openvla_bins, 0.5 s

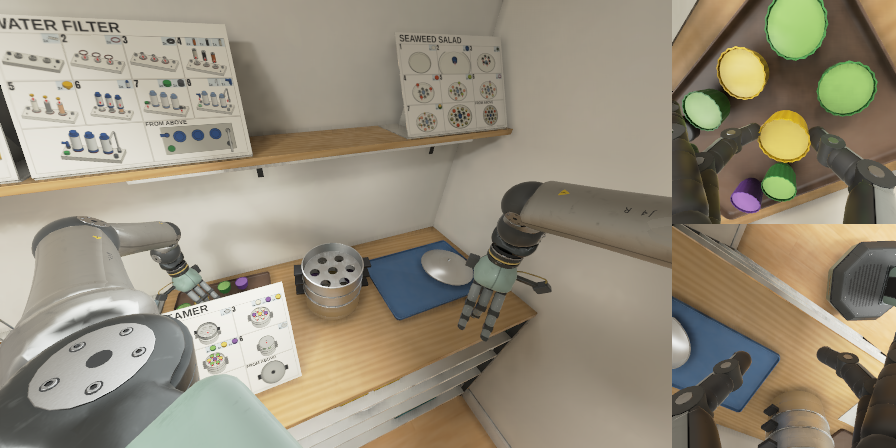R 358 195 569, -1 81 58, -54 49 -68, 62, tips 0 -41 145, 23 100 132, 0 39 146, -23 100 132. L -500 283 827, 16 84 52, -89 -11 44, 42, tips 0 31 145, 23 -94 136, 0 -29 146, -23 -90 140. Base. Head 36 35. Camera 772, 0 -81 -58

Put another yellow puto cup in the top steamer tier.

128 128 128 128 128 128 125 128 128 128 128 128 128 128 128 128 128 128 128 138 110 114 128 124 125 55 128 128 128 128 128 128 128 128 128 128 128 128 128 128 128 128 128
